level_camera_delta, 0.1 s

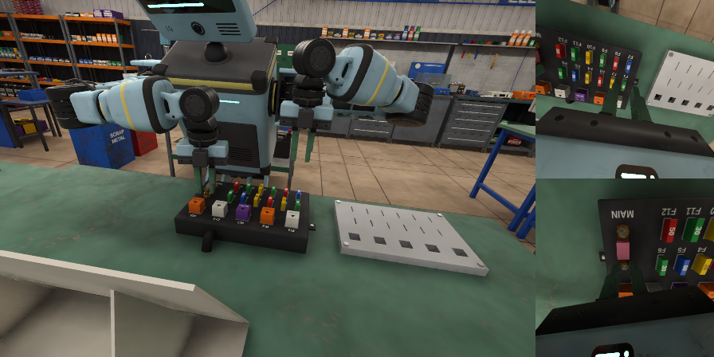R -140 299 533, 0 100 0, 100 0 4, 19. L 91 200 538, 0 100 0, 99 0 -17, 21. Base. Camera 371, 2 44 90, 100 -6 0

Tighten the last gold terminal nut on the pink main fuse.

R502500501500467500500 L500500500500500500499 B500500500
